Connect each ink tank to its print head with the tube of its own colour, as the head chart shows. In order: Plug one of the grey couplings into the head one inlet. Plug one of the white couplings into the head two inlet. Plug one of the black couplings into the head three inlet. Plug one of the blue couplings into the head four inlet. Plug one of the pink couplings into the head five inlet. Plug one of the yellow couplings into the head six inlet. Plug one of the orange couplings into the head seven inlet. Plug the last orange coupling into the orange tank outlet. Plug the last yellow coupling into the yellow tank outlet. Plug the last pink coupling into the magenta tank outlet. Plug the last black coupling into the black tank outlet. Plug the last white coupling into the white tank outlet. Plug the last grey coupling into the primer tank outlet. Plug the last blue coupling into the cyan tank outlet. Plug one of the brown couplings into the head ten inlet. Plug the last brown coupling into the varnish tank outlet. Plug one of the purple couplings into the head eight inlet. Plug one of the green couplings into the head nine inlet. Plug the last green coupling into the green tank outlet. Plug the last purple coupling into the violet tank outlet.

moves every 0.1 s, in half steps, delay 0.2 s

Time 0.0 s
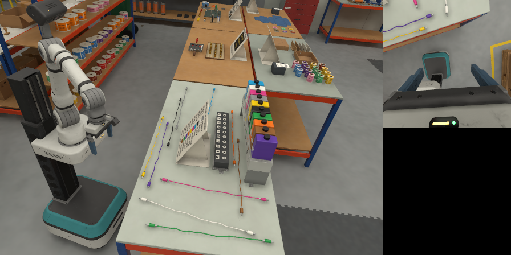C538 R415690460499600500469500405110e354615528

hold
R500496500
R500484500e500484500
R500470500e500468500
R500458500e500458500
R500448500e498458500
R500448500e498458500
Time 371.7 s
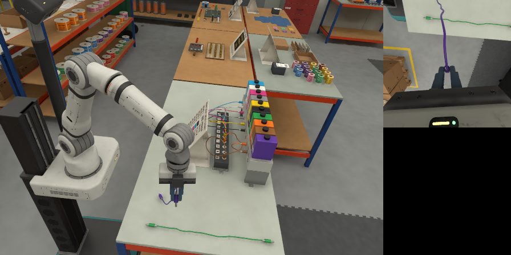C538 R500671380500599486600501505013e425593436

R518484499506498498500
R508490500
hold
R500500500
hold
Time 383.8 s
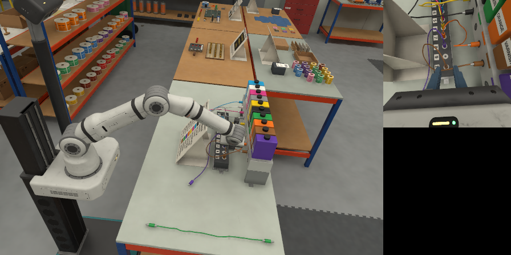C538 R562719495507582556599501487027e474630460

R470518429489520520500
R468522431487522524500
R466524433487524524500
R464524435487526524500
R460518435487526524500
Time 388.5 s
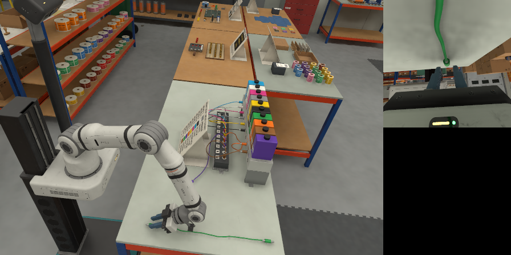C538 R471758408418557509489500401027e474646422

hold
hold
R500500500500500498473
hold
hold
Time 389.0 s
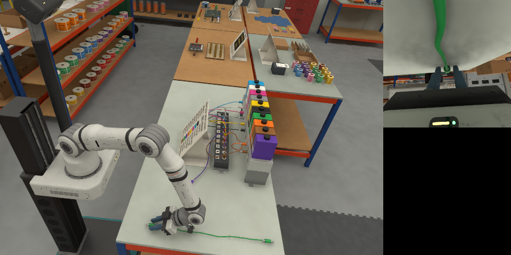C538 R470760408418557509489500401027e474647422

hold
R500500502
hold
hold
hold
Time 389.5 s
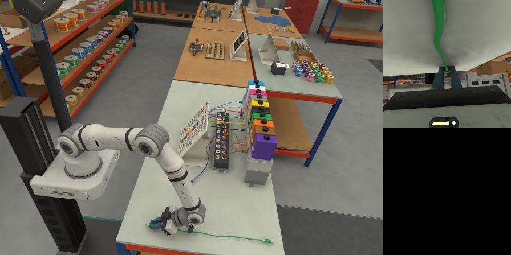C538 R471760408419557509489500401013e474647422

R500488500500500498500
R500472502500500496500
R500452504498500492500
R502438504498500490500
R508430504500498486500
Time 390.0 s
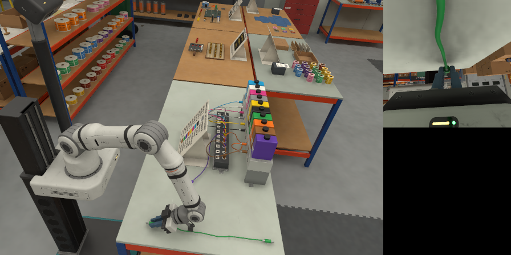C538 R471756409420559509489501401013e473644423

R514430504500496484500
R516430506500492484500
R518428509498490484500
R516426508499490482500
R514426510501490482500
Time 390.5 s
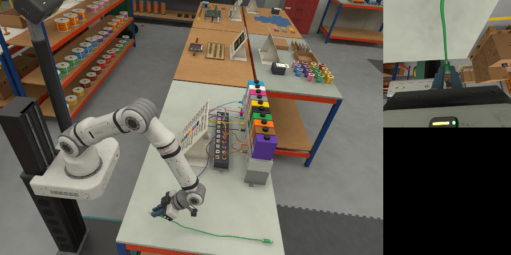C538 R474736410430571504495501400013e461621430

R510428510501490482500
R508430512501490482500
R510432514501490482500
R514434514501488482500
R523434517503486482500
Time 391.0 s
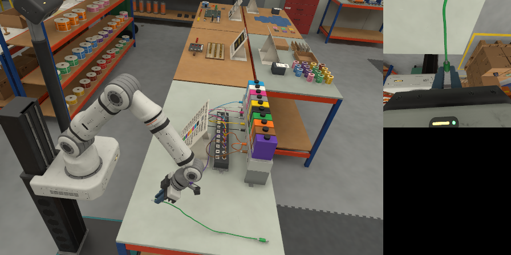C538 R477717413444583498504501400013e447605438

R529434521502486484500
R529434523502484484500
R527434523505484482500
R525434523505484482500
R521434525504484484500
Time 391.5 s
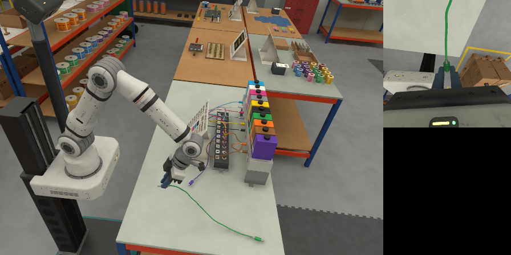C538 R485699419459591493519501402013e434595446

R521438527504484484500
R523444527504482484500
R535458527508478484500
R547474531512476484500
R553486534514474484500
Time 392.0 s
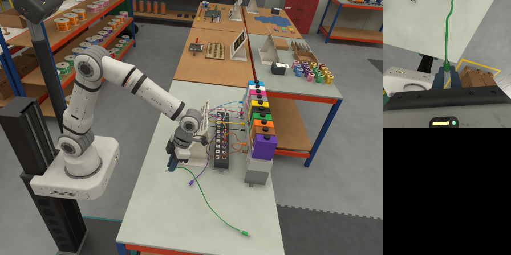C538 R492683426474596492536502407013e424590451

R555490534514470484500
R555488534512470484500
R555486536513472482500
R553486536513472482500
R551486536511472482500
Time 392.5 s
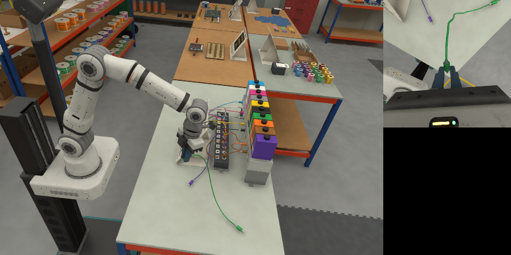C538 R507680435490599499559505420013e426591452

R553484538511472482500
R555486540511472482500
R559496542512474486500
R559508546514478490500
R559518548514482492500
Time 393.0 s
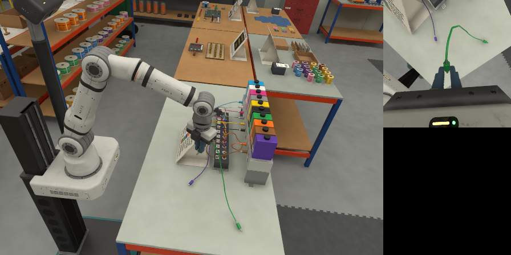C538 R522676445504600508579502439013e431593453

R555520548514482492500
R553522548516482493500
R553522548516482493500
R554524550516482493500
R554526552514482492500
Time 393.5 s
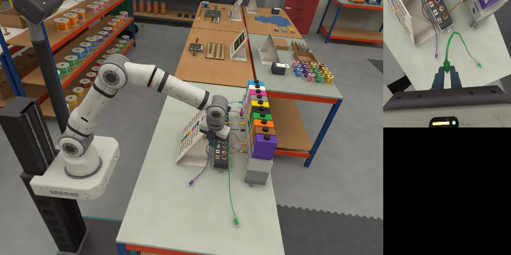C538 R537682458508597523589504454013e444600454

R552526554514482492500
R550526556516484491500
R548526556516484491500
R546526555514484490500
R542528555514486492500
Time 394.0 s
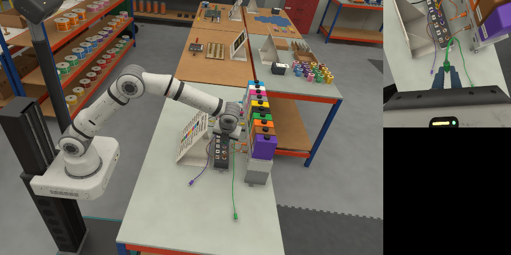C538 R552689473510592537595502469013e457610455

R536530555512488494500
R530534559510490494500
R526538563508492496500
R524540563508494498500
R522540563508494498500
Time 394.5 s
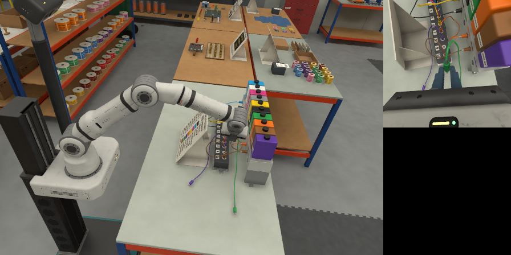C538 R562698488509588547598500480013e467621460

R518540563508492498500
R514540562506492498500
R512540558506494498500
R510544556506496498500
R506552550506498500500
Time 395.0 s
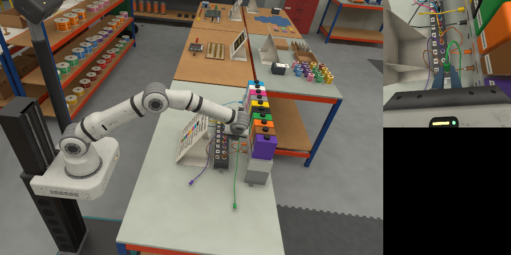C538 R567709505507584553599500487013e474632466

R507558544506498500500
R505564534
R501564526502500498500
R500550516
R500534508
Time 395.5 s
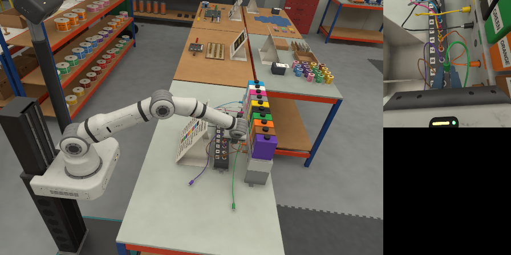C538 R569725516506582557599500489013e479642471

R500516500
R500504500
hold
hold
hold
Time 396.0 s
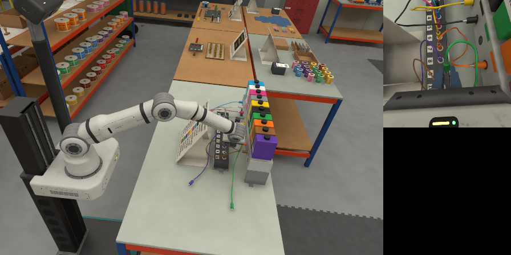C538 R569730517507582557599500488013e480645472

hold
R498504498
R498508498
R498514498
R496516500
R496520500
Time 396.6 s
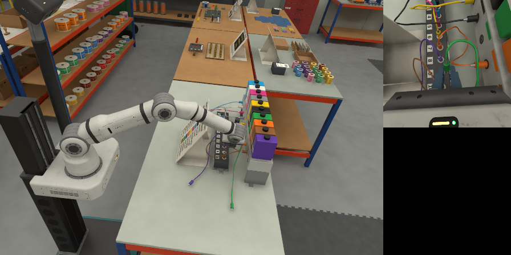C538 R568732517507582557599500489013e480645472

R496520498
R496518498
R494514500
R488514500
R484512502
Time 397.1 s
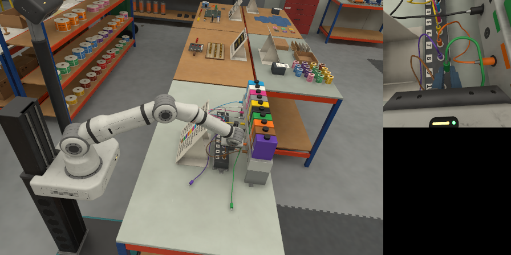C538 R567737517507582557599500488013e481647472

R484510502
R484510502
R486508502
R490504500
hold
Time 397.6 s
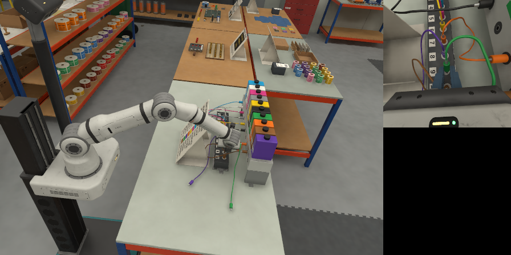C538 R563740517507582557599500488013e480644472

R498500500
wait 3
R500498500
hold
hold
R498498502
hold
R500498500
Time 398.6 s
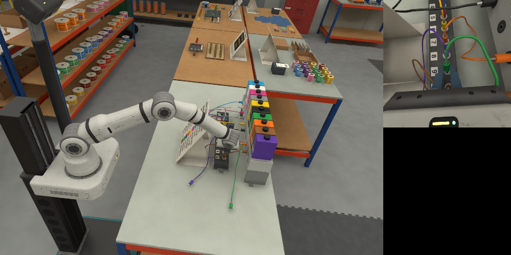C538 R563740517507582557599500488013e480644472

hold
R500500502
R500502506
R502504510
R504506510
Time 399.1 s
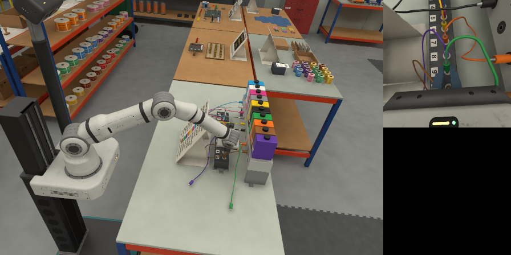C538 R563740518507582557599500488013e480644473

R504508508
R502508508
R500506506
R500506502
hold
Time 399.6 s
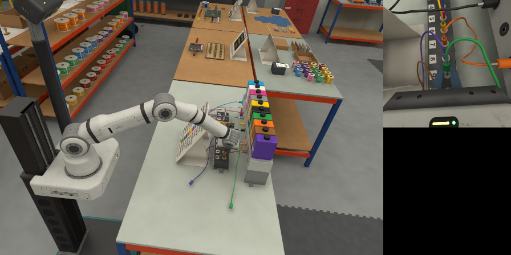C538 R564742520507582557599500488013e481646474

R500504498
R500504498
R498504498
R500502498
R500502498
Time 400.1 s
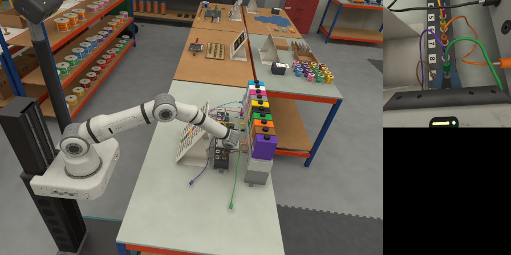C538 R564743520507582557599500488013e481647474

R500504496
hold
R500500500
hold
hold
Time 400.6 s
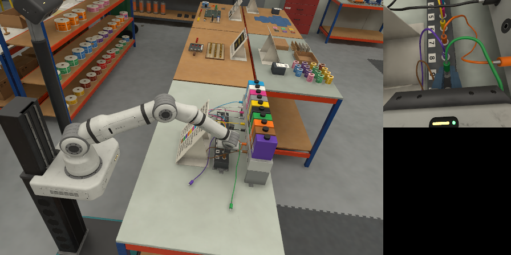C538 R564743519507582557599500488013e481647473

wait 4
R498502500
R496502498
R496504498
R498504496
R498502496
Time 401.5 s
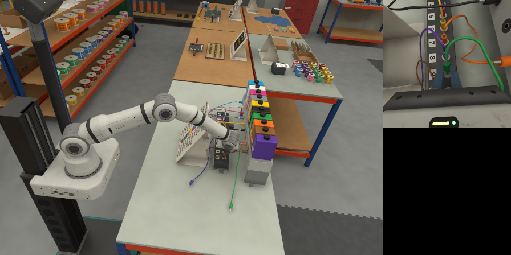C538 R563743519507582557599500488013e481647473

R498500494
R498500492
R498500492
R498500492
R498502490
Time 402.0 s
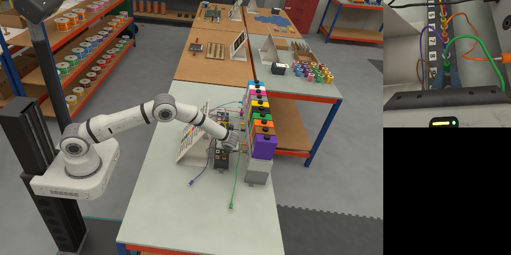C538 R563743518507582557599500488013e481646473

R496504490
R496506490
hold
R498508494
hold
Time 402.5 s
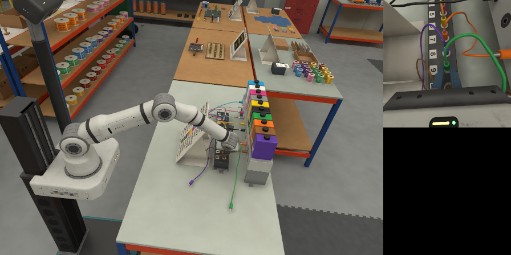C538 R563743516507581558599499488013e481645472

hold
hold
hold
hold
R498508496
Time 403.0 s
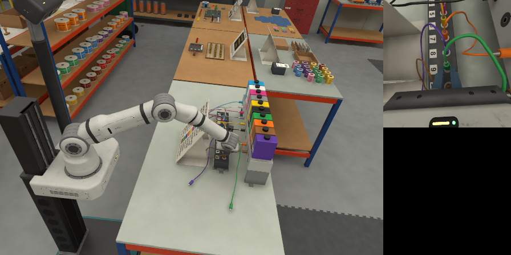C538 R563743516507581558599499488013e481645471

R498508494
R498508492
R498506492
R498508494
R498508496
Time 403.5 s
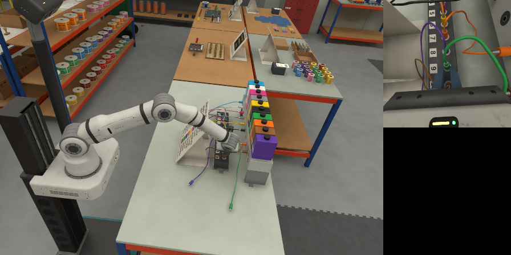C538 R562743515507582557599500488013e481645471

hold
R500510498
R500510500
R500508502
R500508504498500500500
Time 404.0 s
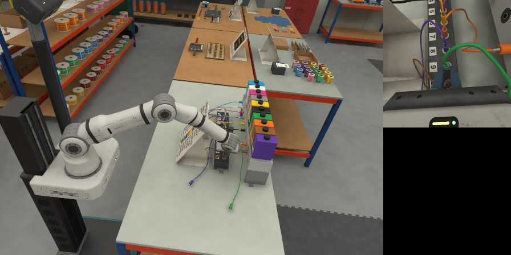C538 R562744514507582557599500488013e481645471

R500510504
hold
hold
hold
hold
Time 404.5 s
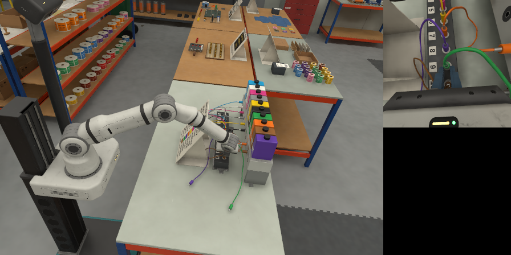C538 R562745514507582556599500488013e481646471

hold
R500506506
hold
R500506508
R500506508
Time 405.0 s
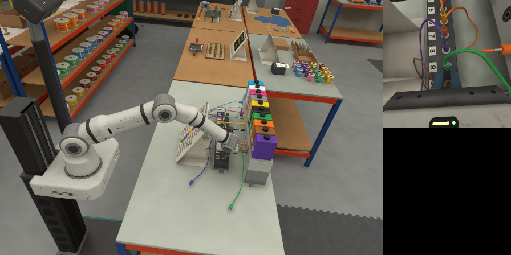C538 R562745515507582557599499488013e481646471

R500508508
R500508506
R500510506
hold
R500512506
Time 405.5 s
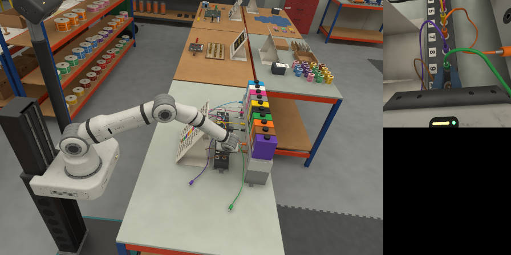C538 R563745516507582557599499488013e481646472

R500514504
hold
R500516504
R500518502
hold
R500520502
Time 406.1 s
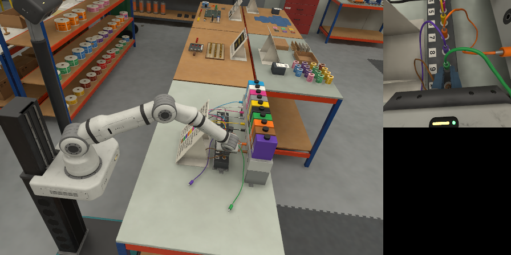C538 R563745516507582557599499488013e481647472

hold
R502502502500500500500
R502502502498500500500
hold
hold
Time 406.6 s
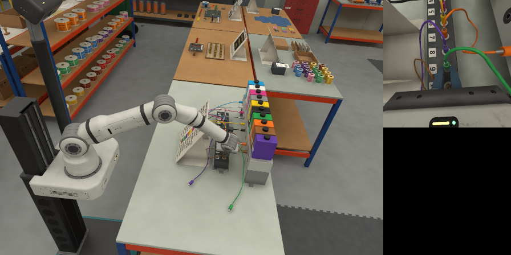C538 R563745516507581558599500488013e481647472

R500502502500500500500
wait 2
R498502502498500500500
R498504500
hold
R498506498
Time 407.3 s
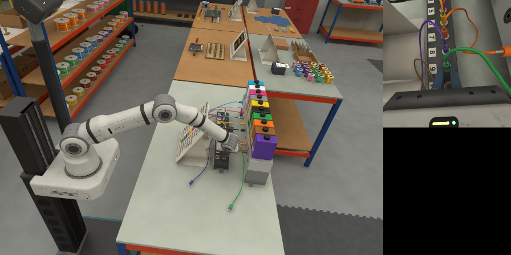C538 R563745516507582556599499488013e481646472

R498508498
R498510498
hold
R498512500
R498514500
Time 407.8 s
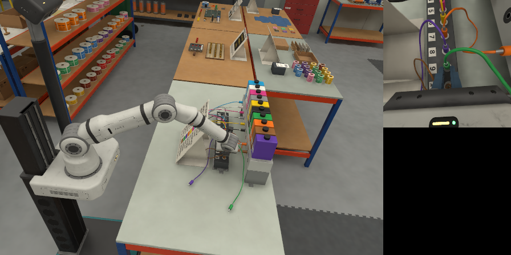C538 R562745515508582557599499488013e481646472

hold
R498516500498500502500
hold
R498518500
R498518500
R498518500
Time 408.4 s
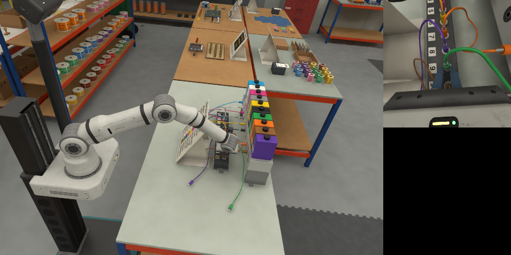C538 R562745515508582557599499488013e481647471

hold
hold
R498510500
R498506500
R498502500
R498498500
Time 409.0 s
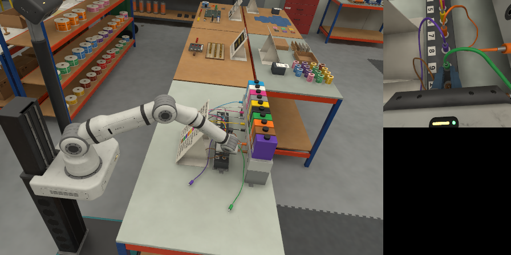C538 R562746515508582557599499488013e481647471

hold
hold
R498498500500500500514
R498498500500500500510
hold
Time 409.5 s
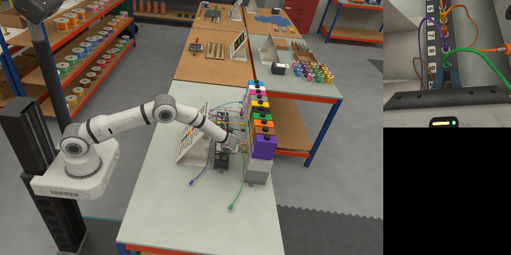C538 R562746515507582556599500488013e481646472

hold
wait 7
R500502500
hold
hold
hold
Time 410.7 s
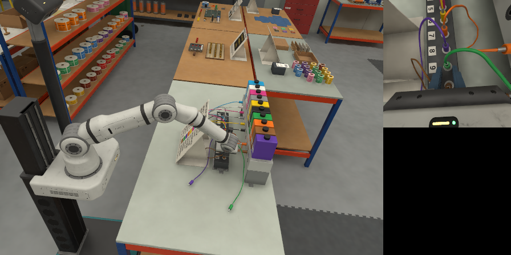C538 R562746515507582556599500488023e481646472

R500490498
R498478492
R496456484
R495438476
R493428464
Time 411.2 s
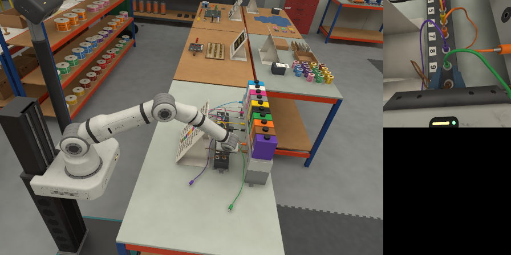C538 R562743514507582556599500488023e480645471

R491430452
R490440436
R490450426
R486460422500500502500
R484466425498504504500
